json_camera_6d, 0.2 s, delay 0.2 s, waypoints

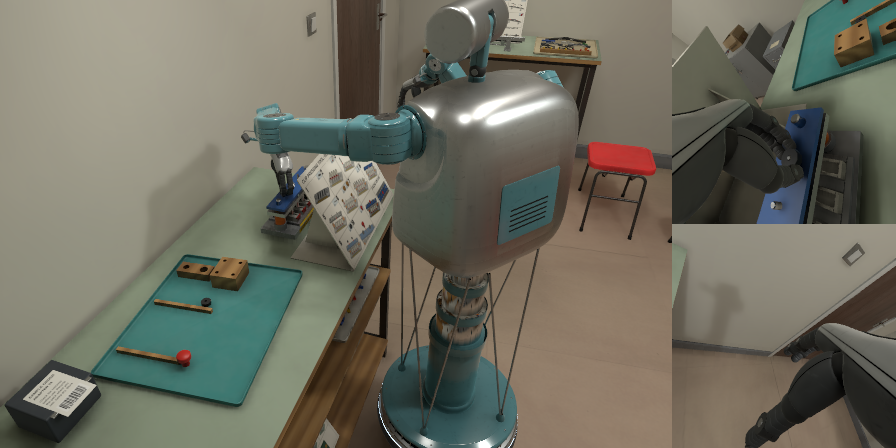R 254 -384 1705, 3 82 57, -50 -48 72, 96, tips 15 -12 123, 21 106 124, 4 106 125. L -158 -104 1535, 4 82 57, -43 -50 75, 18, tips 16 -30 124, 24 -64 125, 6 -62 125. Base. Camera 898, -3 -82 -57
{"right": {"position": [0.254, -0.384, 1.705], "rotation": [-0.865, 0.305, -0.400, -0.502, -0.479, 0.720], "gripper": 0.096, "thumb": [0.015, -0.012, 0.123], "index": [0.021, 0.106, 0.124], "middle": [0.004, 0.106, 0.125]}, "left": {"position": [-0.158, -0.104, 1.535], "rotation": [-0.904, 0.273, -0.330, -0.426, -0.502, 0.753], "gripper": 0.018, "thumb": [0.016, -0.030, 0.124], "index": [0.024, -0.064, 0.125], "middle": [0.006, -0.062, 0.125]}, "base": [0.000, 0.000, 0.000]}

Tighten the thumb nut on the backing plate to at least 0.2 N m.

{"right": {"position": [0.254, -0.384, 1.705], "rotation": [-0.864, 0.307, -0.399, -0.502, -0.476, 0.722], "gripper": 0.096, "thumb": [0.015, -0.012, 0.123], "index": [0.021, 0.106, 0.124], "middle": [0.004, 0.106, 0.125]}, "left": {"position": [-0.158, -0.103, 1.535], "rotation": [-0.953, 0.198, -0.231, -0.302, -0.530, 0.792], "gripper": 0.003, "thumb": [0.016, -0.044, 0.120], "index": [0.023, -0.059, 0.123], "middle": [0.006, -0.058, 0.123]}, "base": [0.000, 0.000, 0.000]}
